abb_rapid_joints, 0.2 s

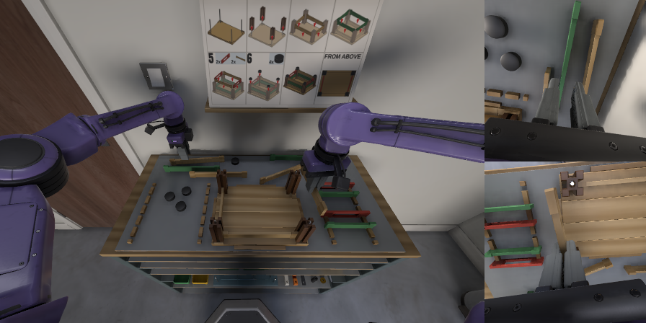R joints 146 50 46 120 -31 -93 76, 417 -204 185, 0 0 -100, -9 100 0, 7. L joints 111 27 57 64 -34 -94 -34, 629 215 111, 0 0 -100, 100 -2 0, 20. Torso joints 755. Base. Camera 130 -1 592, 69 -1 -72, -1 -100 0
T_ROB_R: MoveAbsJ [146.4,49.6,46.0,120.2,-31.2,-93.5,76.4], vmax, fine, tool0;
T_ROB_R: g_MoveTo 6.7;
T_ROB_L: MoveAbsJ [111.3,26.8,56.6,64.5,-34.1,-93.7,-33.8], vmax, fine, tool0;
T_ROB_L: g_MoveTo 20.3;
Set_torso [755.0];
Set_base [0.0,0.0,0.0];

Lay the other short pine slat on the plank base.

T_ROB_R: MoveAbsJ [145.6,46.4,45.8,119.2,-31.2,-90.5,80.5], vmax, fine, tool0;
T_ROB_R: g_MoveTo 0.0;
